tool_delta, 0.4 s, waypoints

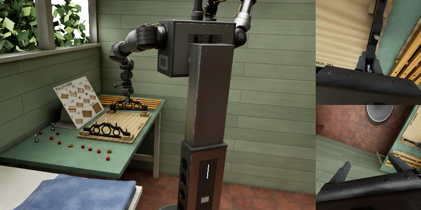R 355 80 1842, 0 100 0, -93 0 -37, 110. L -201 557 1817, 6 100 -1, 19 0 98, 16. Base. Camera 642, 1 30 96, 100 -3 0

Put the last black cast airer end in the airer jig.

R502500500500500500500 L502500506501500501484 B500500500
